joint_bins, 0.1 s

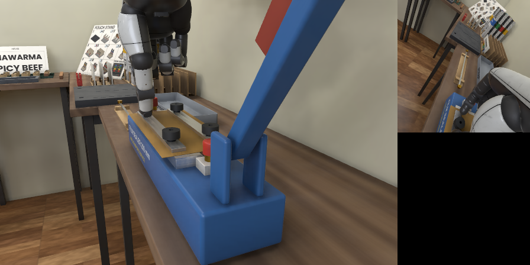R joints 19 4 91 1 111 -136, 517 -24 104, 0 0 -100, 19 98 0, 18, tips 21 39 176, 21 94 178, 9 62 99, -14 58 89, -31 56 80. Torso joints 203. Base. Camera 411 -507 205, 37 88 -31, 92 -39 0

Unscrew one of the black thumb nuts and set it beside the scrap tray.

128 127 129 129 127 130 33 128 128 128 128 128 128 128 128 128 128 129 129 128 128 130 128 128 128 128
